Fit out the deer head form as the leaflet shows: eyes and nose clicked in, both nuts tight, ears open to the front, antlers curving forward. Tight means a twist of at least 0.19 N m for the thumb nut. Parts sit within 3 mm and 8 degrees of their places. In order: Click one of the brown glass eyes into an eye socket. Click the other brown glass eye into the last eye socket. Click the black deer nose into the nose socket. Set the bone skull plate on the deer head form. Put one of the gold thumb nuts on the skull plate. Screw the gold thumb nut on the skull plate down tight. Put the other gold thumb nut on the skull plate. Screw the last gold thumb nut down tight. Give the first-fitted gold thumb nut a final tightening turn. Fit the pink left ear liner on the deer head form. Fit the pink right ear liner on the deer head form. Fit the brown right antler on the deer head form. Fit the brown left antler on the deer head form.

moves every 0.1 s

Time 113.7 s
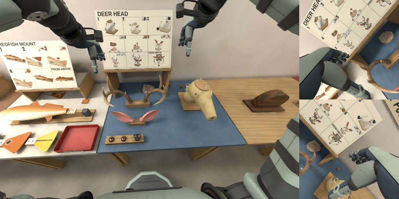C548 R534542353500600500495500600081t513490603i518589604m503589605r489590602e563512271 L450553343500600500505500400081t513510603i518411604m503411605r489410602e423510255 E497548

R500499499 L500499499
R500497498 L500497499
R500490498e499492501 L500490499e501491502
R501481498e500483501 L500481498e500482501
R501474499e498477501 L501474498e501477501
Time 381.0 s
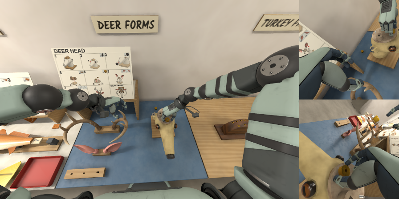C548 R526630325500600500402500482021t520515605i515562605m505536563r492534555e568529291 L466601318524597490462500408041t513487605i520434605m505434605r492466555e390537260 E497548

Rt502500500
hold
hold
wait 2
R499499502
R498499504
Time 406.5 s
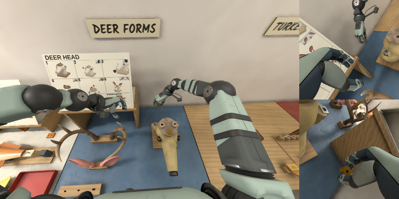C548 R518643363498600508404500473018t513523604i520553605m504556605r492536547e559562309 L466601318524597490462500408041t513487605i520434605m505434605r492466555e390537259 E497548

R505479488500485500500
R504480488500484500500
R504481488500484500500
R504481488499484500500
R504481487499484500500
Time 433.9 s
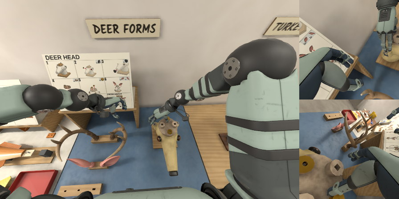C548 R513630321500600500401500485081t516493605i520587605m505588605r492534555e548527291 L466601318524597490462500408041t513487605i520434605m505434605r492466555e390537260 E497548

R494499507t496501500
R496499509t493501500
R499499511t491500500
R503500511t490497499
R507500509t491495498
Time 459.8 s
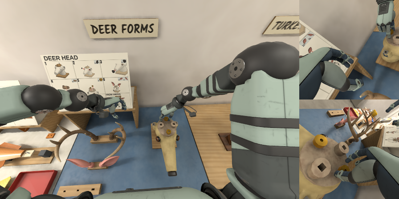C548 R523630326501600500401501485012t524526606i518568605m504534554r492534555e551528292 L465601318523597490462500408041t513487605i520434605m505434605r492466555e387538259 E497548

hold
R491499500t499522488
Rt498507495
Rt496503498
hold
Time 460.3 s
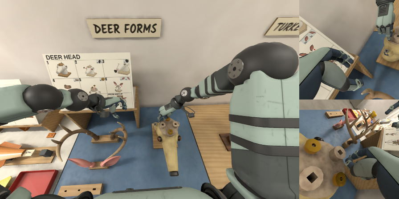C548 R522630326500600500401500485000t521560590i518568605m504534554r492534555e553529293 L466602318524597490462500408041t513487605i520434605m505434605r492466555e390537259 E497548

hold
R501498498t499500500
R501499498
hold
hold
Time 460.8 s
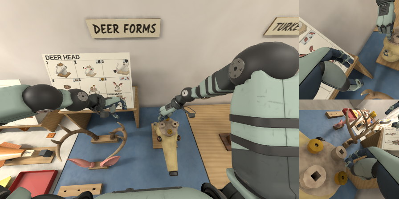C548 R522630325500600500401500485000t520560590i518568605m504534554r492534555e554528293 L466601318524597490462500408041t513487605i520434605m505434605r492466555e391537260 E497548

R502499499
hold
R501498499
R500494499
R500489500500501500500
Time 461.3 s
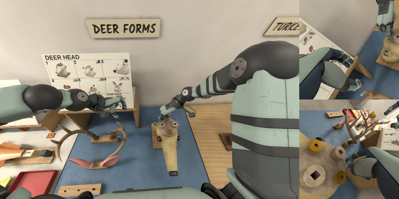C548 R522629326500600500401500485000t520560590i518568605m504534554r492534555e554528292 L466601318524597490462500408041t513487605i520434605m505434605r492466555e390537260 E497548

R503488502500503500500
R506491506500506500500
R508495508500507500500
R508497508500507500500
R505499505
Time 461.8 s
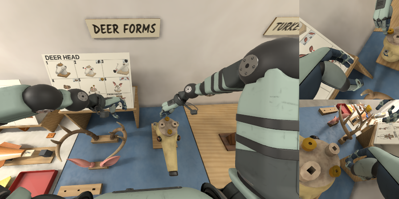C548 R525625329500600500400500495000t520560590i518568605m504534554r492534555e556526290 L466601318524597490462500408041t513487605i520434605m505434605r492466555e390537260 E497548

R502499501500502500500
hold
hold
hold
hold
R499500499
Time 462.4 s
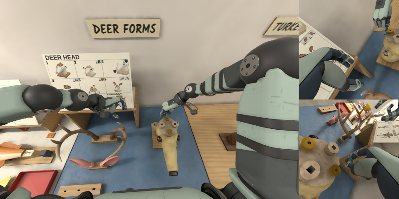C548 R525625329500600500400500496000t520560590i518568605m504534554r492534555e556526290 L466601318524597490462500408041t513487605i520434605m505434605r492466555e390537260 E497548

R498500500
R498500500
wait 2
Rt499503498
Rt505501498i499498500
Rt507481510
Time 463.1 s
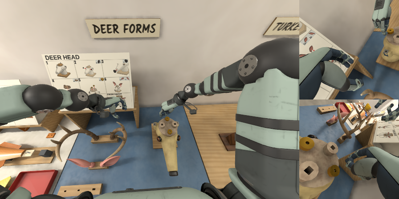C548 R524625330500600500400500496000t520561589i518568605m504534554r492534555e556526291 L466601318524597490462500408041t513487605i520434605m505434605r492466555e390537260 E497548

Rt508481510i500498500
Rt507478511
Rt505477508
Rt503478505
Rt501481503
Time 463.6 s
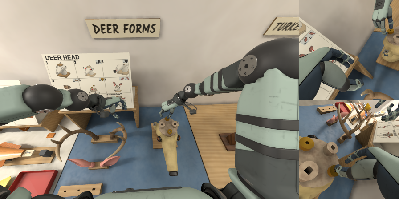C548 R524625330500600500400500496008t530530604i518566605m504534554r492534555e556526291 L466601318524597490462500408041t513487605i520434605m505434605r492466555e390537260 E497548

Rt499481501
Rt499480499
Rt499485499
hold
hold
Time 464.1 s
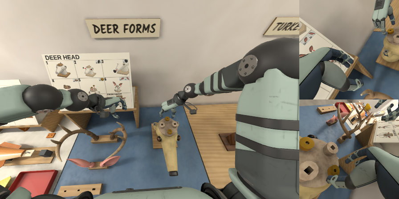C548 R524625330500600500400500496032t530506604i518566605m504534554r492534555e556526291 L466601318524597490462500408041t513487605i520434605m505434605r492466555e390537260 E497548

R501505498
R502509497
R502511498
R502509499
R501506498
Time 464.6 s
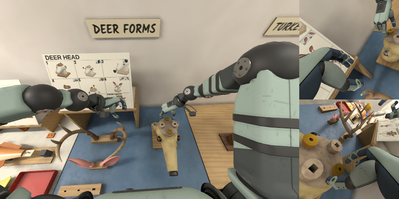C548 R525630329500600500400500496033t529504604i518566605m504534554r492534555e556528293 L466601318524597490462500408041t513487605i520434605m505434605r492466555e390537260 E497548

R501504498
hold
hold
hold
Rt499514500i500491500
Rt497519502i501488499
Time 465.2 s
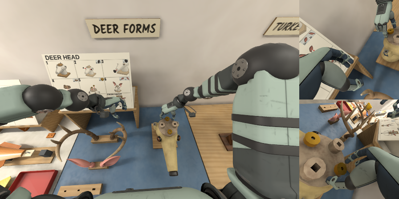C548 R525631329500600500400500496030t529506604i518564606m504534554r492534555e556529293 L466601318524597490462500408041t513487605i520434605m505434605r492466555e390537260 E497548

Rt498529497i501486497
Rt499530493i500486496
Rt499531489i499487495
Rt497531487i499487495
Rt499531486
